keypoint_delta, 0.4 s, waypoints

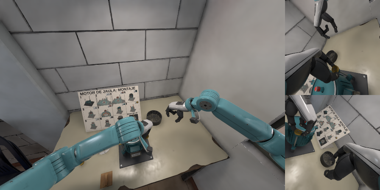R 172 446 341, -1 100 0, -69 0 73, 23, tips 15 20 124, 15 73 126, 6 43 74. L 18 477 251, 0 100 1, -52 0 -85, 9, tips 15 -30 124, 15 -65 125, 7 -44 70. Base. Camera 1432, 0 63 78, 100 0 0

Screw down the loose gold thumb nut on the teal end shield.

R500500500497500503504500497t500500500i500500500m500500500 L500500500505500507496500491t495490498i506511497m500500499 B500500500
